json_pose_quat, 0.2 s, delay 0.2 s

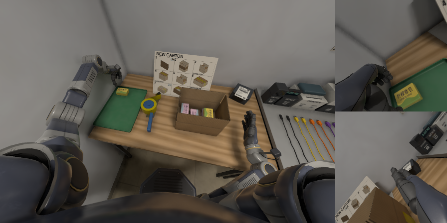R 409 -325 933, 73 68 0, 68 -73 0, 29, tips 55 104 75, 26 143 96, 5 153 102, -18 145 97, -40 123 85. L 698 391 900, -4 2 -100, -100 3 4, 66, tips 15 -7 124, 21 -88 125, 4 -88 125, -13 -88 122, -27 -90 109. Base. Head 3 56. Camera 104 5 1436, 56 3 -83, 6 -100 0
{"right": {"position": [0.409, -0.325, 0.933], "rotation": [0.260, -0.658, -0.260, -0.657], "gripper": 0.029, "thumb": [0.055, 0.104, 0.075], "index": [0.026, 0.143, 0.096], "middle": [0.005, 0.153, 0.102], "ring": [-0.018, 0.145, 0.097], "little": [-0.040, 0.123, 0.085]}, "left": {"position": [0.698, 0.391, 0.900], "rotation": [0.006, 0.694, -0.719, -0.022], "gripper": 0.066, "thumb": [0.015, -0.007, 0.124], "index": [0.021, -0.088, 0.125], "middle": [0.004, -0.088, 0.125], "ring": [-0.013, -0.088, 0.122], "little": [-0.027, -0.090, 0.109]}, "base": [0.000, 0.000, 0.000], "head": [0.060, 0.978]}

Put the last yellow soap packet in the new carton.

{"right": {"rotation": [0.260, -0.657, -0.260, -0.658], "index": [0.027, 0.144, 0.097], "ring": [-0.017, 0.145, 0.098], "little": [-0.040, 0.123, 0.086]}, "left": {"position": [0.699, 0.398, 0.857], "rotation": [0.000, 0.701, -0.713, -0.025], "thumb": [0.015, -0.006, 0.124]}}
